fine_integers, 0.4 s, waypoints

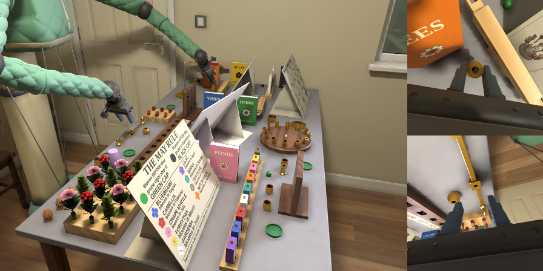R 520 -202 96, 11 46 -88, -97 24 0, 46. L 889 494 69, 39 27 -88, 57 -82 0, 28. Base. Camera 1042 -1545 750, -9 88 -47, 99 11 0
51952,-20232,9601,-16852,21468,4224,4592,88919,49362,6907,-27818,-8661,-6934,2770,0,0,0

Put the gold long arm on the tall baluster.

51366,-22481,7087,-17455,21022,4339,4592,88037,48806,11999,-27512,-9330,-6819,1898,10,-5,3
